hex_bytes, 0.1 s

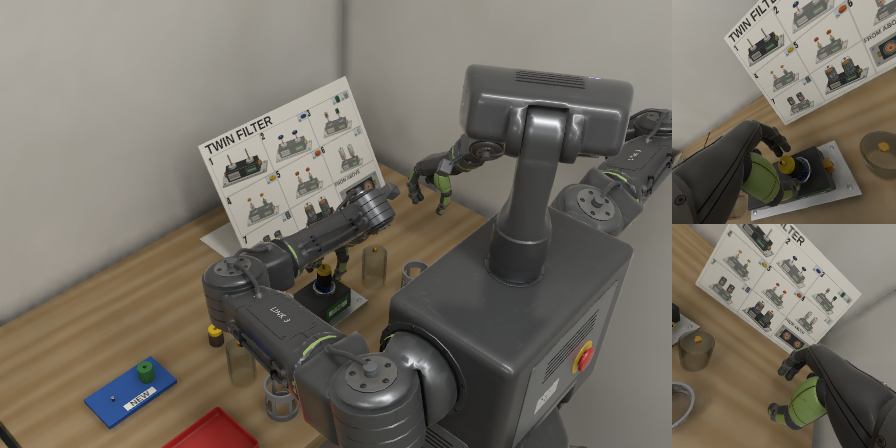R 198 909 1213, -1 100 0, -72 0 70, 42, tips 15 18 125, 23 75 125, 6 75 125, -10 40 66, -21 39 60. L -17 934 1034, 0 100 1, 83 1 -55, 40, tips 15 -19 124, 24 -74 125, 6 -74 125, -10 -40 66, -21 -39 60. Base. Camera 1862, 0 62 78, 100 -1 0

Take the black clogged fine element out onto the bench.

7FB7FD8018008008008E78008008008008008008008008008008008008008008008047FF816800800800958800800800800800800800800800800800800800800800800800800
